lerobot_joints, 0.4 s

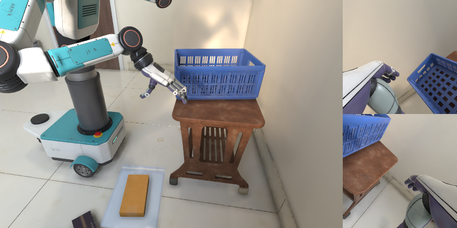R joints 14 54 -21 131 24 -72 43, 466 -251 566, -2 -3 -100, 100 5 -2, 93, tips 15 -28 111, 21 122 107, 4 123 111, -13 123 108, -30 117 85. L joints 76 47 -19 117 58 -115 36, 561 275 910, 0 0 -100, -100 0 0, 93, tips 15 10 122, 21 -103 119, 4 -105 123, -13 -106 119, -28 -102 98. Torso joints 155. Camera 591 -846 897, -14 83 -54, 99 16 0
{"right_j1.pos": 13.5, "right_j2.pos": 54.3, "right_j3.pos": -20.7, "right_j4.pos": 130.7, "right_j5.pos": 24.0, "right_j6.pos": -71.7, "right_j7.pos": 42.8, "right_grip.pos": 100, "right_thumb_x.pos": 14.8, "right_thumb_y.pos": -27.8, "right_thumb_z.pos": 111.2, "right_index_x.pos": 21.3, "right_index_y.pos": 121.5, "right_index_z.pos": 107.1, "right_middle_x.pos": 4.1, "right_middle_y.pos": 123.1, "right_middle_z.pos": 111.3, "right_ring_x.pos": -12.6, "right_ring_y.pos": 123.4, "right_ring_z.pos": 107.7, "right_little_x.pos": -29.6, "right_little_y.pos": 117.3, "right_little_z.pos": 85.3, "left_j1.pos": 76.4, "left_j2.pos": 47.1, "left_j3.pos": -19.1, "left_j4.pos": 116.8, "left_j5.pos": 57.7, "left_j6.pos": -115.1, "left_j7.pos": 35.7, "left_grip.pos": 100, "left_thumb_x.pos": 15.0, "left_thumb_y.pos": 9.7, "left_thumb_z.pos": 122.0, "left_index_x.pos": 21.3, "left_index_y.pos": -103.4, "left_index_z.pos": 119.0, "left_middle_x.pos": 4.0, "left_middle_y.pos": -104.9, "left_middle_z.pos": 122.9, "left_ring_x.pos": -12.5, "left_ring_y.pos": -105.6, "left_ring_z.pos": 119.4, "left_little_x.pos": -28.4, "left_little_y.pos": -101.5, "left_little_z.pos": 98.4, "t1.pos": 155.1}

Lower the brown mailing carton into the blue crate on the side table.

{"right_j1.pos": 2.0, "right_j2.pos": 52.0, "right_j3.pos": -23.1, "right_j4.pos": 124.3, "right_j5.pos": 12.9, "right_j6.pos": -58.7, "right_j7.pos": 43.3, "right_grip.pos": 100, "right_thumb_x.pos": 14.9, "right_thumb_y.pos": -27.9, "right_thumb_z.pos": 111.0, "right_index_x.pos": 21.2, "right_index_y.pos": 121.3, "right_index_z.pos": 107.4, "right_middle_x.pos": 4.3, "right_middle_y.pos": 122.9, "right_middle_z.pos": 110.7, "right_ring_x.pos": -12.6, "right_ring_y.pos": 123.7, "right_ring_z.pos": 107.5, "right_little_x.pos": -29.6, "right_little_y.pos": 117.5, "right_little_z.pos": 85.5, "left_j1.pos": 76.4, "left_j2.pos": 47.1, "left_j3.pos": -19.1, "left_j4.pos": 116.8, "left_j5.pos": 57.6, "left_j6.pos": -115.1, "left_j7.pos": 35.8, "left_grip.pos": 100, "left_thumb_x.pos": 15.0, "left_thumb_y.pos": 9.7, "left_thumb_z.pos": 122.0, "left_index_x.pos": 21.3, "left_index_y.pos": -103.4, "left_index_z.pos": 119.0, "left_middle_x.pos": 4.0, "left_middle_y.pos": -104.9, "left_middle_z.pos": 122.9, "left_ring_x.pos": -12.5, "left_ring_y.pos": -105.6, "left_ring_z.pos": 119.4, "left_little_x.pos": -28.4, "left_little_y.pos": -101.5, "left_little_z.pos": 98.4, "t1.pos": 155.1}
